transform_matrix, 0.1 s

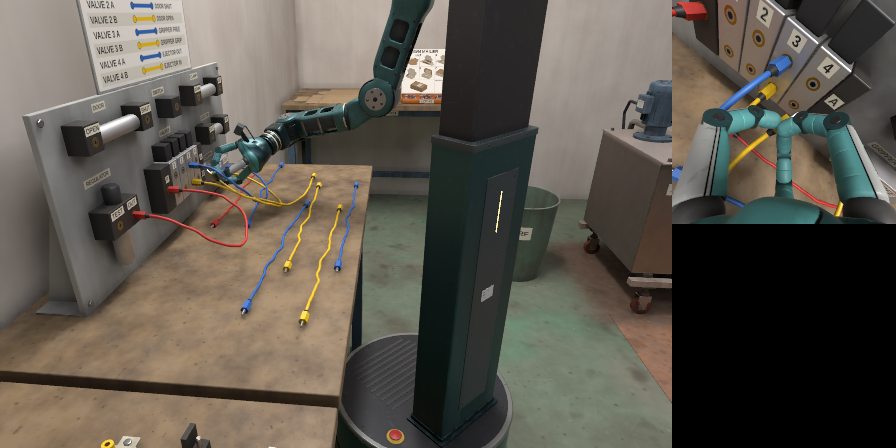R 396 407 917, 40 82 -41, 89 -45 -4, 5, tips 0 -13 139, 0 0 132, -16 9 138. Base. Camera -690 864 1290, 71 -56 -42, -62 -78 -2
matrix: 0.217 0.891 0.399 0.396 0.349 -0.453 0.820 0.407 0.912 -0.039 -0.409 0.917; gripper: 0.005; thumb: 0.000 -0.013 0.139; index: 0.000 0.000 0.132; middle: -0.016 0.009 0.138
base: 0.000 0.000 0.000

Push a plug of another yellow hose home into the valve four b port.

matrix: 0.217 0.890 0.400 0.399 0.349 -0.454 0.820 0.410 0.912 -0.038 -0.409 0.917; gripper: 0.000; thumb: 0.000 -0.006 0.133; index: -0.001 -0.001 0.132; middle: -0.007 0.004 0.132
